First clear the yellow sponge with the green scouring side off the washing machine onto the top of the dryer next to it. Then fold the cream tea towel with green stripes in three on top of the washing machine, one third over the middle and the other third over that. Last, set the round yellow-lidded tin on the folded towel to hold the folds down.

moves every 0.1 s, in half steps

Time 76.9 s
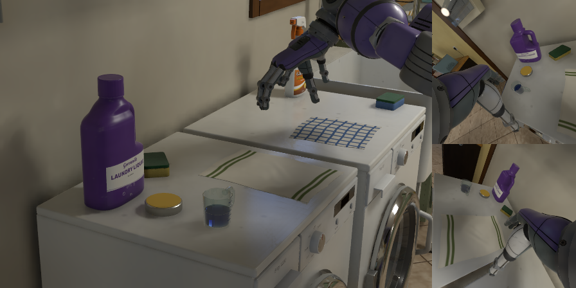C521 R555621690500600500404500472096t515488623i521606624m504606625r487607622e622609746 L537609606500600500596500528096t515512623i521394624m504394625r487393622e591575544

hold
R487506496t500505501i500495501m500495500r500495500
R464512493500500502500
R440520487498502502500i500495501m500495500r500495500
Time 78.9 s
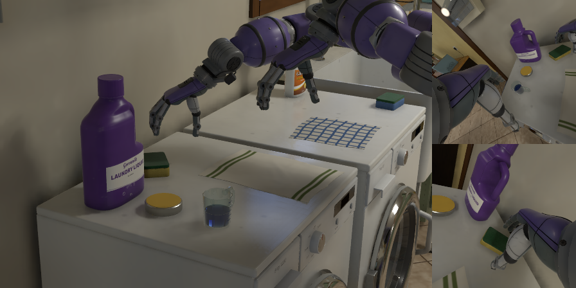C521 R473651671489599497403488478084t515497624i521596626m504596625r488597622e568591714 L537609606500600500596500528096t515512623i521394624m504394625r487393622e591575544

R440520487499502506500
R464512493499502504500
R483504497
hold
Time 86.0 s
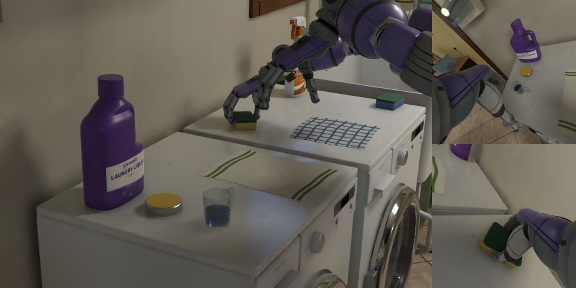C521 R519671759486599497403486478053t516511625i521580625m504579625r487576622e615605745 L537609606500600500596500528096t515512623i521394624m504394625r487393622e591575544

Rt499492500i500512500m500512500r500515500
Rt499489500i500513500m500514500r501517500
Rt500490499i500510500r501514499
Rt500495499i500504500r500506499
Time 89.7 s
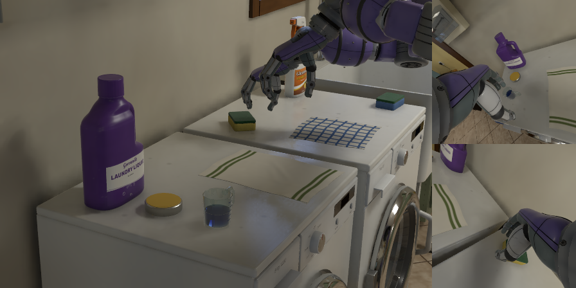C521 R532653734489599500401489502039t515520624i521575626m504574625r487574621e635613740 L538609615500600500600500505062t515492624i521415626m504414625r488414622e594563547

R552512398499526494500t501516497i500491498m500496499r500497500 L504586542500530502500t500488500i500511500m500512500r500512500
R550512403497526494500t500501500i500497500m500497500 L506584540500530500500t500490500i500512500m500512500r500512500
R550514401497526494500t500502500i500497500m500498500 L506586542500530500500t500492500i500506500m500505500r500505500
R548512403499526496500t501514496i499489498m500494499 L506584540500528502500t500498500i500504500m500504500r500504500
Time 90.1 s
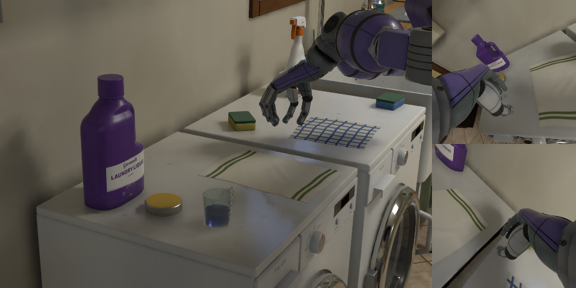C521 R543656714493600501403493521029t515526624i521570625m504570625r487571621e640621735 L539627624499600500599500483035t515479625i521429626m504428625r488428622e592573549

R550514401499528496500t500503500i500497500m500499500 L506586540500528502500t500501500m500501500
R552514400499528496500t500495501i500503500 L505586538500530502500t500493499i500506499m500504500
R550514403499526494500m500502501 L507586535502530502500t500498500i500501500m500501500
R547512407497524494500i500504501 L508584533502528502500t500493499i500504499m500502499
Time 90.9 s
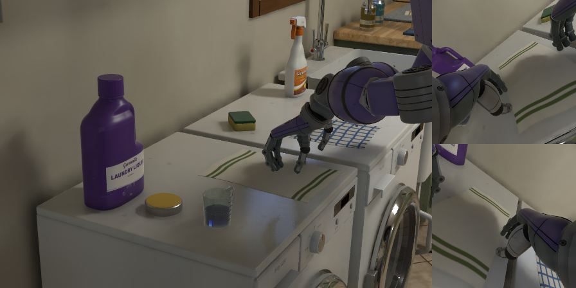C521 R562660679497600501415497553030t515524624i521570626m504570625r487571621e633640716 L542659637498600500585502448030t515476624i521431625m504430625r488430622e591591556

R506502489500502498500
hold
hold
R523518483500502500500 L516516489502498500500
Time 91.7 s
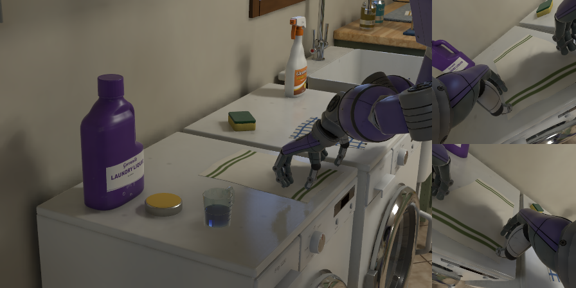C521 R572668671498600501417498556031t515524624i521570626m504570625r487571621e640643711 L549668633498600501587502450031t515476624i521431625m504430625r488430622e594598552

R511534492500502498500 L509532496
R504528497 L504528497
R502524500e505496507 L502524498
R502514500 L500514500
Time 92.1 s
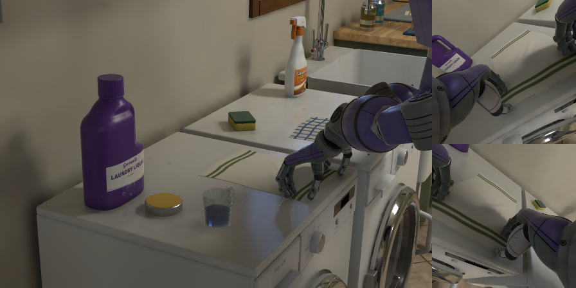C521 R573673670498600501418498557030t515524624i521570626m504569625r487571621e643643711 L550673632498600501587502450031t515476624i521431625m504430625r488430622e596601552

Rt500499501
R500514500 Lt500500501
hold
Rt500501500i500496499m500498500r500498500 Lt501495500i500503500m500501500r500504500
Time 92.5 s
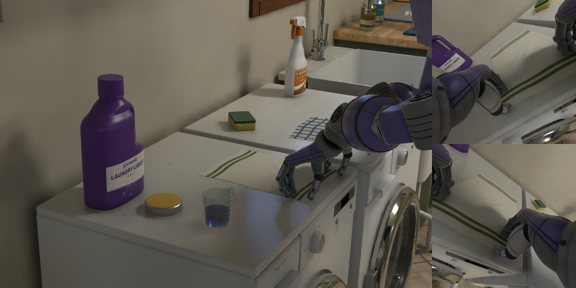C521 R573673669498600501418498557029t515526624i521570626m504570625r487571621e643643711 L550673633499600501587502450030t514476624i521431625m504430625r488430622e596601552

Rt500503500i500494499m500495500r500496500 Lt502481495i500511497m500506498r500506500
Ri500494500r500496500 Lt504467488i499519495m500510497
Rm500496500r500496500 Lt505460483i499520493m500512496r500504500
Ri500496500m500496500r500496500 Li499515494m500509498r500504500
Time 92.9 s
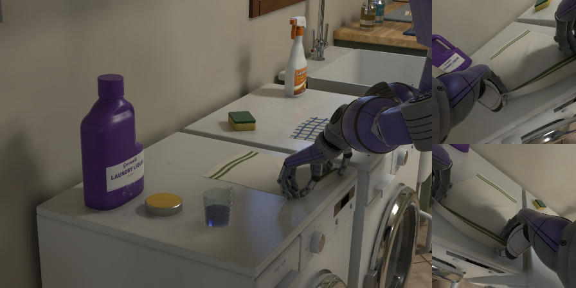C521 R573673669499600500418499557023t514526624i521564625m504564625r487566621e642643711 L550674633498600501587502450000t516455619i520443622m504441622r488436622e596601552

Rt501503500i500495500m500496500r500496500 Lt503479489i500514495m500507499r500504500
Rt501499500i500495500m500496500r500496500 L498506498t503478489i500516494m500505499r500504500
Ri500495500m500496500r500496500 Lt503477488i500517494m501506499r500504500
Ri500495500m500496500r500496500 Lt503476487i499519493m501506498r500504500
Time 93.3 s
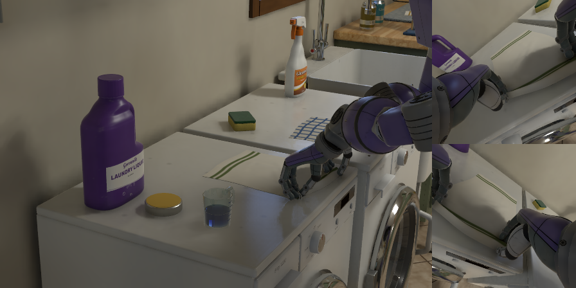C521 R573673669498600500418498557018t514525624i521558625m504559625r487561621e643643711 L550673632498600502587503450000t517454619i521442623m504444622r488442622e596601552

R500514502i500495500m500496501r500495500 Li499520492m500507498r500504500
Ri500495500m500496501r500495500 Lt503475486i499521492m500507498r500503500
Ri500495500m500496500r500495500 Lt503474485r500503500
Ri500495500m500496501r500495500 Li498521491m501506498
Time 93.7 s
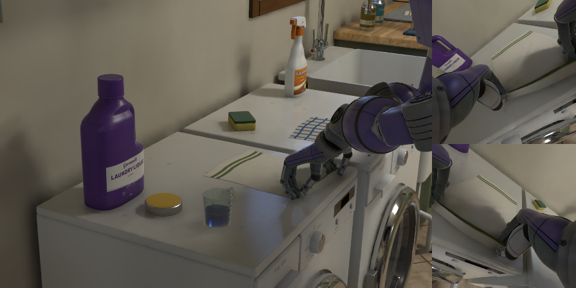C521 R573673670498600501418498557013t514525624i521552626m504553625r487555621e642643711 L550673633498600502586503450000t516454620i516442624m504447623r488446622e596601552

Ri500495499m500496500r500495500 Lt504473484i503523490m501507497r500502500
Ri500495499m500496501r500495500 Lr500502500
Rt501502500i500499499m500501500r500495500 Lt501472484
Rt502517497i499492497m500498499 Lm500505498
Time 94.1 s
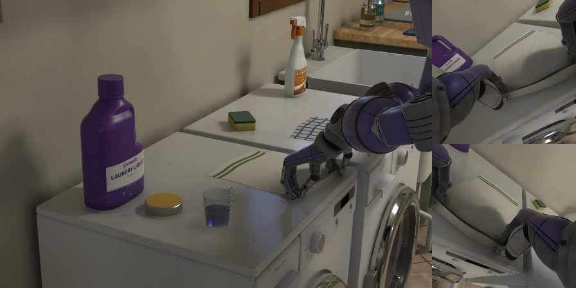C521 R573673669499600500418499557007t514526623i521548624m504548624r487548622e642643711 L550673632498600502587503450000t520454620i522442625m505450622r488448622e596601552

Rt504532489i498484492m501494496 Li497524489r500501500
Rt506541482i498478488m501490495
Ri498479488m501490495 Lt501472483i497525489r500501500
Rt505535483i497479488
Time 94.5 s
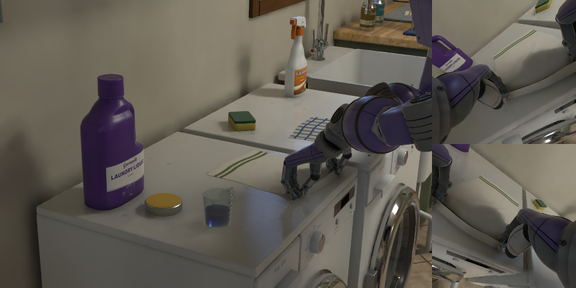C521 R574673669499600500418499557000t515534622i521546624m504546623r487547622e643643711 L550673632498600502587503450000t520454621i522442625m505451622r488449622e596601552

Rt505536482m501489495 Lt501471483m500505498
Ri497478487 Lr500501500
Rt506537482 Li498525488
Lt501470482i498526488m500505497
Lr500501500
hold
hold
Lm500506497
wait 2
R498506500 L500506500
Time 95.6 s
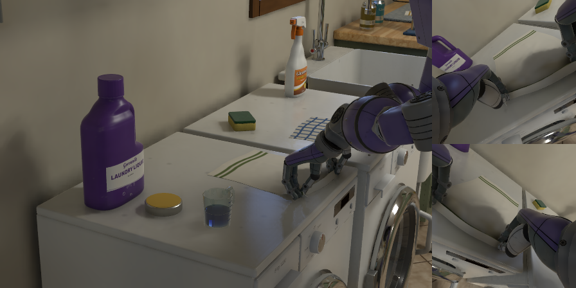C521 R573673669498600501418498557000t515535623i521546624m504545624r487547622e643643711 L550673633498600502587503450000t519454621i521442626m505451622r488450622e596601552

R498502500 L500502502
R496496501 L500496502
R496490499t506537481 L500490502
R496486501497500496500m501489494 L500486502
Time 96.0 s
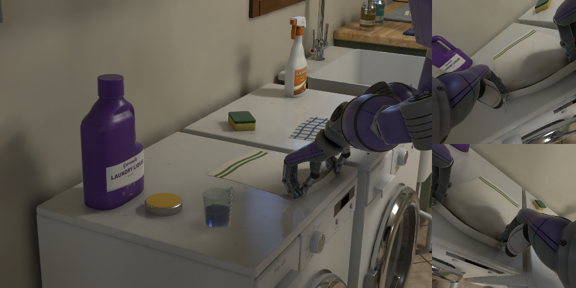C521 R573672669499600501418499557000t515535623i521547624m504546624r487547622e642644710 L550672633498600501587502450000t519454621i520442626m505451622r488450622e595601552

R496484501494500491500 L500484500
R496484503489500486500 L500484500
R494484503486500480500 L500484500
R493484505483500477500 L502486500
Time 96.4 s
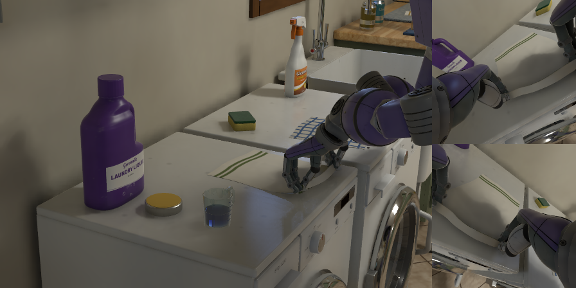C521 R572669669508599494418510557000t515535623i521547624m505546625r487547622e638645709 L550668633498600501587502450000t519454621i520442626m505451622r488450622e595598551

R493486505483500475500 L500486500i499527488
R497490505489500484500 L500490500
R500496502497500493500 Lt502469481i499527487r500501500
Li499527487
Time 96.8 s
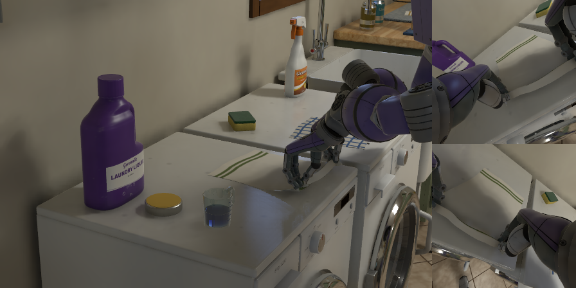C521 R572666670520597486420524555000t515535623i521547624m505546625r487547622e635645707 L550666633498600501587502450000t519454621i520442626m505451622r488451622e595597551

hold
hold
hold
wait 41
R505500503494492491500 L516500497500494500500
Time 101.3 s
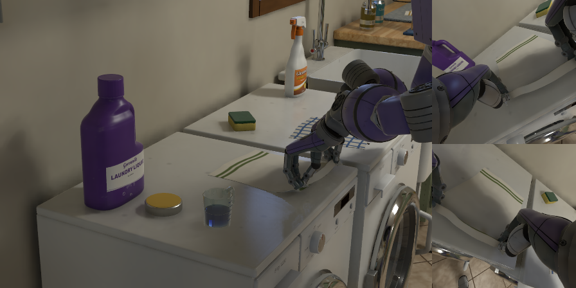C521 R572666670520597486420524555000t515536623i521547624m505546625r487547622e634645707 L550666633498600501587502450000t519454622i521442626m505451623r488451622e595597551

R514500508488484482500 L534500496500490500500
R520502510488480480500 L550500496500488500500
R522502510491478483500e503482534 L553500498500488500500
R520500508491478485500e495472548 L548500497500488500500
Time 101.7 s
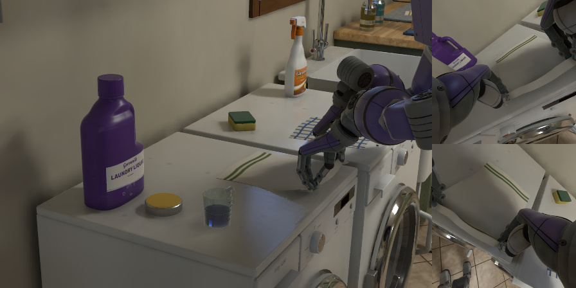C521 R576667671534593483418538542000t515536623i521547624m505546625r487547622e635643711 L559666632498600501590502457000t519454622i521442626m505451623r488451622e596600549

R514494508494482489500e487468549 L536494499500488500500
R494482511497488496500e474466544 L507482507
R472470514503496506500e462466538 L476472515500498498500
R458472516507500513500e462464538 L457474519
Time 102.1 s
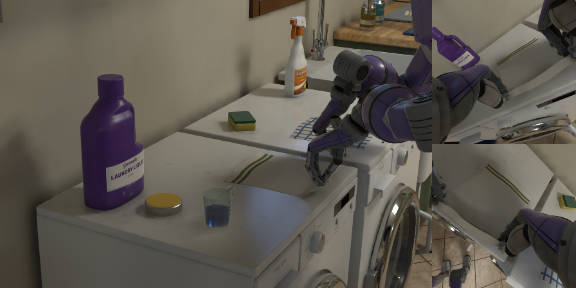C521 R576663674538591485415541534000t515536623i521547625m505546625r487547622e630637720 L561663633498600501593502462000t519454622i521442626m505451623r488451622e596600549

R458482516507500517500e473462538 L453484519
R463492517508500523500e485462538 L455492519
R461494518510500529500e497472529 L455494519
R464502515512500532500e509484517 L455502519
